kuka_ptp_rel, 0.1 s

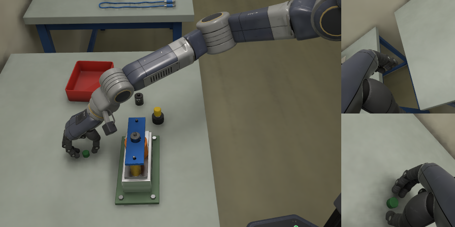R joints 36 63 -83 54 49 -45 25, 675 -260 18, 0 0 -100, 100 0 0, 32, tips 15 23 124, 23 70 125, 6 70 125, -10 40 66, -22 39 60. L joints 69 61 -48 123 59 -107 25, 413 302 276, 0 0 -100, -100 0 0, 96, tips 15 12 123, 21 -106 124, 4 -106 125, -13 -107 122, -28 -104 102. Torso joints 613. Base. Camera 540 358 760, -12 -69 -71, -98 18 -1

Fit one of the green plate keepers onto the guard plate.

R: GRIP(26.7)
R: SET_thumb({thumb_x -0.2, thumb_y 4.8, thumb_z -0.1})
R: SET_index({index_x 0.0, index_y -4.1, index_z 0.0})
R: SET_middle({middle_x 0.0, middle_y -5.2, middle_z -0.1})
